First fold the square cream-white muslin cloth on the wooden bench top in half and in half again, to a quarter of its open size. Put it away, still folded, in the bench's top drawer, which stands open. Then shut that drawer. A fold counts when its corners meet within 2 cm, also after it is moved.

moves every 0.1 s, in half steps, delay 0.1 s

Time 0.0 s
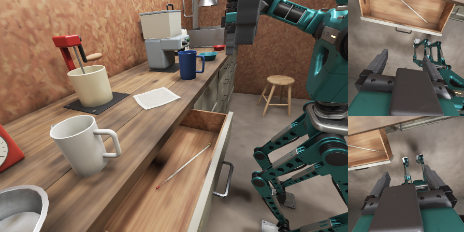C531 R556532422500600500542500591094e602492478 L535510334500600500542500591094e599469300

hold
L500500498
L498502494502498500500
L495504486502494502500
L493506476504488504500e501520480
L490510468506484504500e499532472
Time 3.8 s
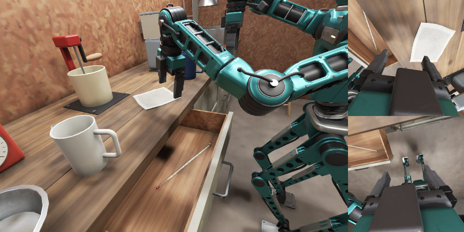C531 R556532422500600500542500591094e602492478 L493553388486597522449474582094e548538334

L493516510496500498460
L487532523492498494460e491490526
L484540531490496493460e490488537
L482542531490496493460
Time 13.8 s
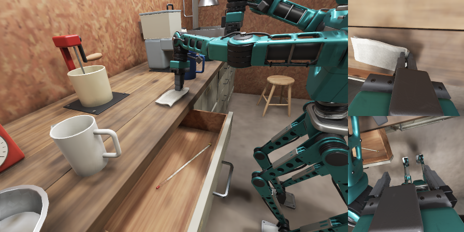C531 R556532422500600500542500591094e602492478 L501573432489598484556520580005e551524382

hold
hold
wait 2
L500492498502500498500
L496476494504498498500
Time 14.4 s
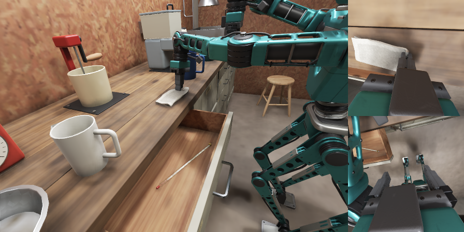C531 R556532422500600500542500591094e602492478 L501572432489598484556519580005e551524381

L489460483508496496500
L484450469512496493500
L478456459516496491500
L474466453518494491500
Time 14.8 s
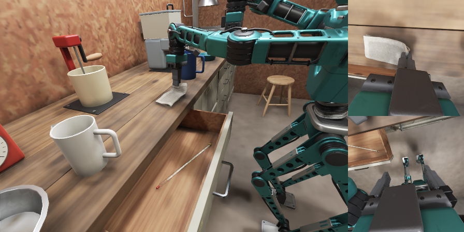C531 R556532422500600500542500591094e602492478 L497563426494600493555510583005e549520375

L471476449520492493500
L469486448524492495500
L469496444526492495500
L469502446526492495500e490510432
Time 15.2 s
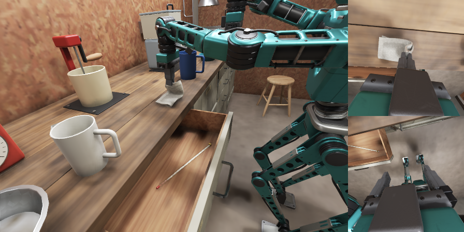C531 R556532422500600500542500591094e602492478 L491559414499600509550492586005e545521362

L469508446526492497500
L471516449524492499500
L476526459520492501500
L482532469514494501500
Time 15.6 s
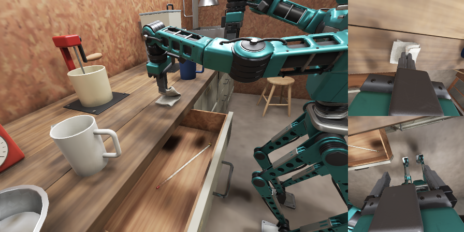C531 R556532422500600500542500591094e602492478 L484563403499596527544476587004e544525349

L489530481
L493524490
L498514498
hold
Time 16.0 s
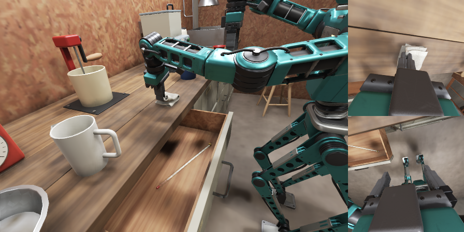C531 R556532422500600500542500591094e602492478 L482568400499596529543474586004e545529346

hold
L500500500500500500518
hold
hold
hold
